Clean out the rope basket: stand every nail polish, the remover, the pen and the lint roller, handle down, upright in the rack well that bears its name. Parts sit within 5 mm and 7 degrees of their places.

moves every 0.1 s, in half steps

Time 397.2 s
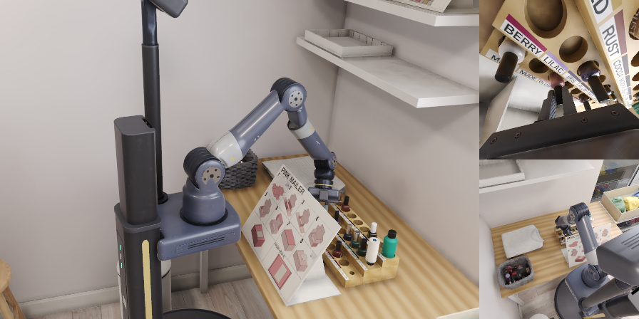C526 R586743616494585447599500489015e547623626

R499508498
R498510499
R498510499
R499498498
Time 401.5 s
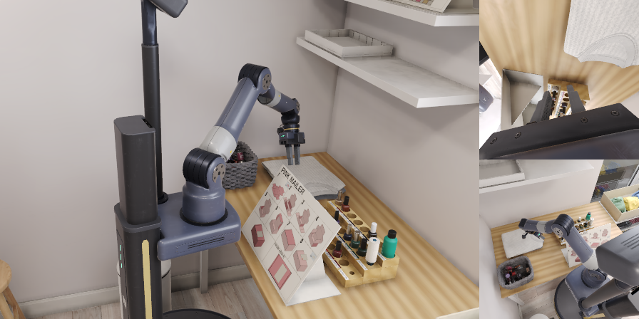C526 R565715686512588454571525566036e520618652

R440484573501468510500
R435484572501466510500
R434488567501468512500
R431492565499468513503
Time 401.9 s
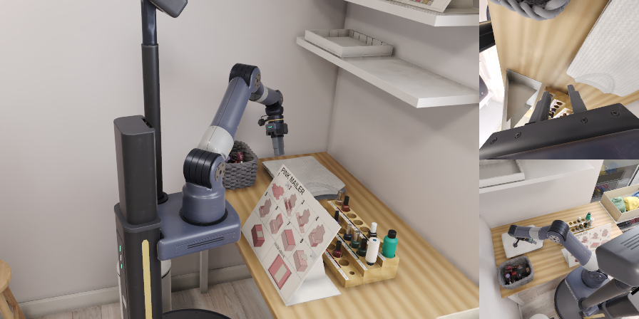C526 R551713702516589457549530582039e512620658

R431496563499468511500
R428500562499468511500
R423506559499468513500
R423510557498468513500
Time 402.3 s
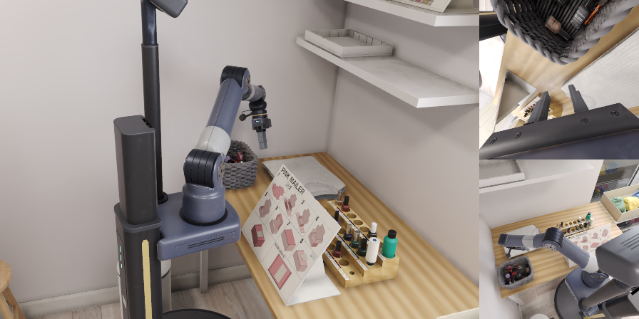C526 R535713716518590460525535590039e503624665

R422514554497468511500
R419518550497468511500
R416522547497468511500
R416526543497468511500
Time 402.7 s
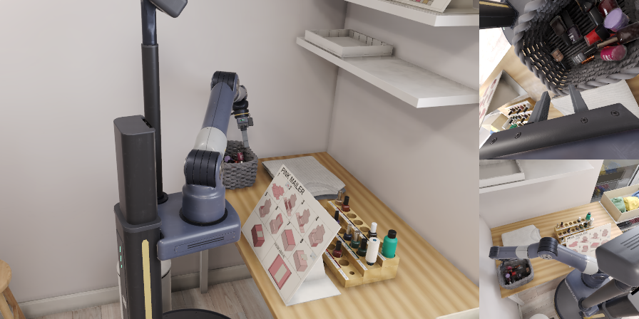C526 R517718727520590462499539592039e494631671

R421526535497470511500
R425528530496474509500
R440534521498480507500
R451540516498484507500
